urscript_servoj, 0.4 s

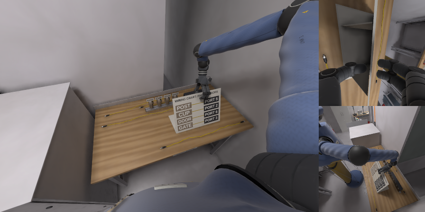R joints 112 45 -143 87 -77 39 -62, 662 -503 225, -49 11 -86, -87 -4 49, 24, tips 0 -24 158, 15 23 160, -15 22 160. Torso joints 885. Base. Head -15 48. Camera 134 -29 849, 64 -17 -75, -26 -97 0
servoj([1.9603, 0.7855, -2.4987, 1.5113, -1.3522, 0.6888, -1.0904])
rq_move(215)
set_thumb([0.000, -0.024, 0.158])
set_index([0.015, 0.023, 0.160])
set_middle([-0.015, 0.022, 0.160])
set_torso([0.885])
set_base([0.000, 0.000, 0.0000])
set_head([-0.2616, 0.8388])

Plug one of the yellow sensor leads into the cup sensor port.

servoj([2.0506, 0.8030, -2.4557, 1.5668, -1.3645, 0.6293, -1.0310])
set_middle([-0.015, 0.023, 0.160])
